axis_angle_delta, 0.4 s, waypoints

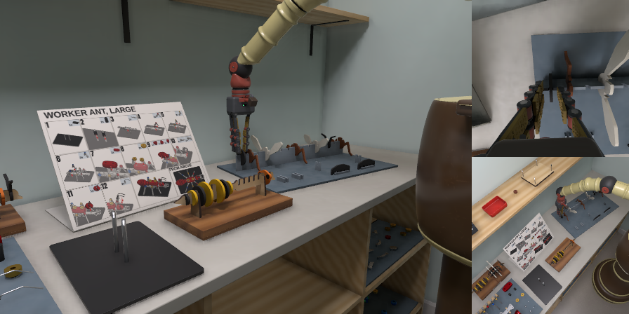R 683 384 98, 0 0 -100, 18 -98 0, 25. Base. Camera -431 849 338, 90 -36 -23, -37 -93 0

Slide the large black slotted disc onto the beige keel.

position: 0.0 0.0 0.0; rotation: 0.70 -0.71 0.01 0.1; gripper: 0.0
base: 0.0 0.0 0.0
